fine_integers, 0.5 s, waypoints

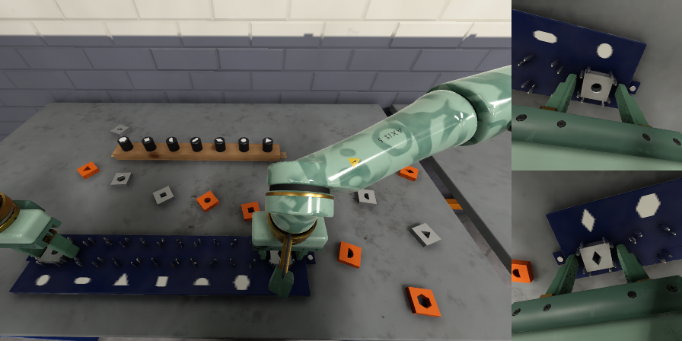R 319 -49 31, 1 1 -100, 1 100 1, 60. L 322 396 32, 0 -1 -100, 2 100 -1, 60. Base. Head 0 49. Camera 173 0 441, 66 0 -75, 0 -100 0
31937,-4905,3116,141,31335,134,5976,32244,39620,3181,247,31376,-106,5986,0,0,0,13,8514

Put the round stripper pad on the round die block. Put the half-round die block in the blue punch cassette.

32785,-6241,6962,284,31335,130,5976,33118,37649,7215,1194,31340,10,5986,24,14,1,39,8507
